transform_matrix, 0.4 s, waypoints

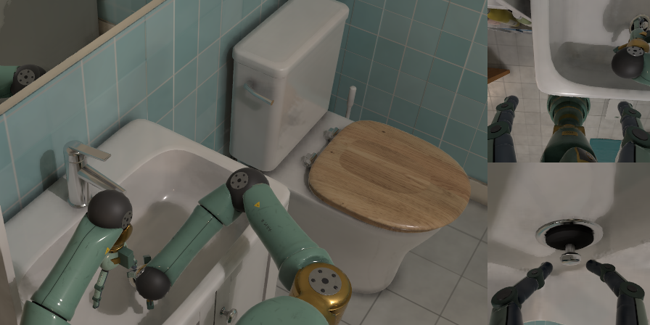R 467 -196 733, 52 -52 -67, 70 71 0, 29, tips 0 -20 96, 0 20 97. L 358 20 991, 0 0 -100, 0 -100 0, 83, tips 0 50 96, 0 -49 97. Camera -194 628 2021, 35 -65 -68, -85 -53 7
right matrix: -0.480 0.705 0.522 0.467 0.473 0.710 -0.523 -0.196 -0.739 -0.004 -0.674 0.733; gripper: 0.029; thumb: 0.000 -0.020 0.096; index: 0.000 0.020 0.097
left matrix: 1.000 0.000 -0.002 0.358 0.000 -1.000 0.001 0.020 -0.002 -0.001 -1.000 0.991; gripper: 0.083; thumb: 0.000 0.050 0.096; index: 0.000 -0.049 0.097

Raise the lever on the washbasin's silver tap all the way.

right matrix: -0.480 0.705 0.522 0.458 0.473 0.709 -0.522 -0.186 -0.739 -0.004 -0.674 0.767; gripper: 0.030; thumb: 0.000 -0.021 0.096; index: 0.000 0.021 0.097
left matrix: 1.000 0.000 -0.001 0.358 0.000 -1.000 0.001 0.020 -0.001 -0.001 -1.000 0.991
